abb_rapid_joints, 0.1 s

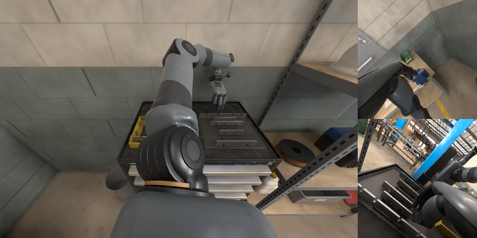R joints 138 99 77 59 17 109 -52, -106 -647 81, -1 18 -98, -14 97 18, 10, tips 16 33 124, 25 60 125, 6 60 125, -13 40 67. L joints 114 44 -57 81 -99 103 -120, 498 -41 337, 0 0 -100, -100 0 0, 96, tips 17 13 122, 29 -106 123, 6 -107 125, -18 -107 121. Torso joints 635. Head -85 39. Camera 58 -86 437, 7 -77 -63, -100 -9 0
T_ROB_R: MoveAbsJ [137.7,98.7,77.4,59.0,16.8,108.7,-51.6], vmax, fine, tool0;
T_ROB_R: g_MoveTo 10.4;
T_ROB_R: Set_thumb [16.4,33.1,123.9];
T_ROB_R: Set_index [24.7,60.2,124.8];
T_ROB_R: Set_middle [5.6,59.9,124.8];
T_ROB_R: Set_ring [-13.1,40.1,66.5];
T_ROB_L: MoveAbsJ [113.8,44.1,-57.0,81.3,-98.5,103.0,-119.6], vmax, fine, tool0;
T_ROB_L: g_MoveTo 96.0;
T_ROB_L: Set_thumb [16.8,12.6,122.0];
T_ROB_L: Set_index [29.1,-106.0,123.5];
T_ROB_L: Set_middle [5.6,-106.9,124.6];
T_ROB_L: Set_ring [-18.0,-107.0,121.0];
Set_torso [634.7];
Set_head [-84.9,38.9];

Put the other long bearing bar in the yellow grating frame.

T_ROB_R: MoveAbsJ [135.7,107.0,74.0,49.3,20.9,111.3,-54.3], vmax, fine, tool0;
T_ROB_R: Set_thumb [16.5,33.1,123.9];
T_ROB_R: Set_index [24.4,59.8,124.9];
T_ROB_R: Set_ring [-13.3,40.2,66.1];
